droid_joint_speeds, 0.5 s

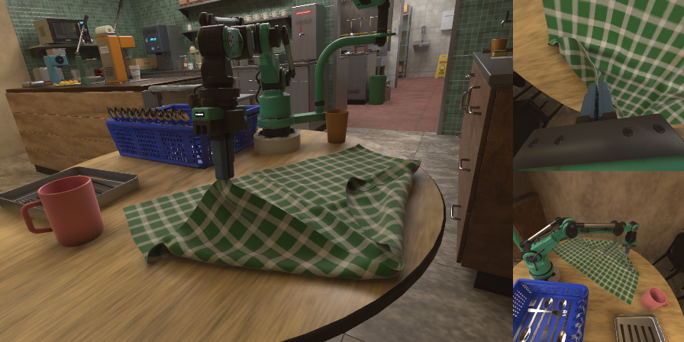R joints 25 58 94 0 82 -65, 448 -209 120, 12 -6 -99, -63 76 -13, 2. Camera 868 -243 278, -91 18 -36, 22 97 -8

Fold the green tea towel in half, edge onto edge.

[0.02, -0.01, 0.01, 0.00, -0.46, -0.52, 0.94]
